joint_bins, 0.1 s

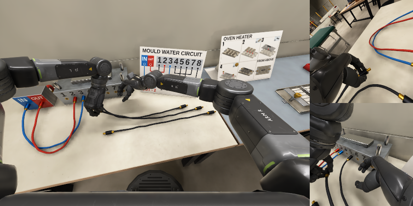R joints 73 8 -93 68 -87 28 -146, 501 179 89, -34 55 -76, 85 52 0, 34, tips 14 23 125, 24 71 125, 6 72 125, -10 40 66, -21 39 60. L joints 95 37 -117 83 -71 101 24, 413 287 87, 3 5 -100, 94 -33 1, 12, tips 16 -32 124, 23 -60 125, 5 -60 125, -10 -43 56, -22 -42 51. Torso joints 367. Base. Head 0 52. Camera 70 3 591, 61 0 -79, 0 -100 0

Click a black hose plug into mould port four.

128 128 128 128 127 128 128 89 128 128 128 128 128 128 128 128 128 128 128 128 128 128 128 129 130 127 130 119 127 115 0 128 128 128 128 128 128 128 128 128 128 128 128 128 128 128 128 128 128 128 128 128
